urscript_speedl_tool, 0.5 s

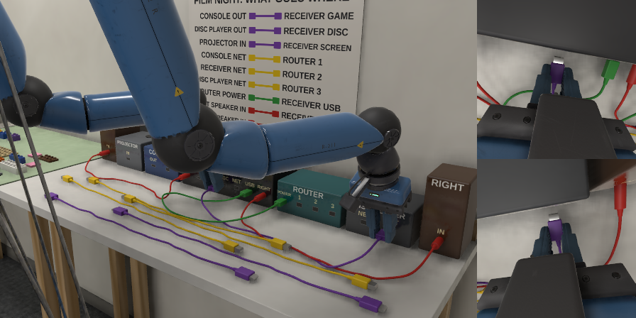R 271 385 804, 21 94 27, 80 0 -60, 19. L -59 384 1063, 21 94 27, 80 0 -61, 19. Base. Camera 426, 0 29 96, 100 0 0

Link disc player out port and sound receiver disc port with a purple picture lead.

speedl(in_tool([0.016, 0.005, 0.011, 0.00, 0.00, 0.00]), a=5) # right
rq_move(255) # right
speedl(in_tool([0.009, 0.001, 0.008, -0.01, 0.00, 0.02]), a=5) # left
rq_move(255) # left
set_base([0.000, 0.000, 0.000])
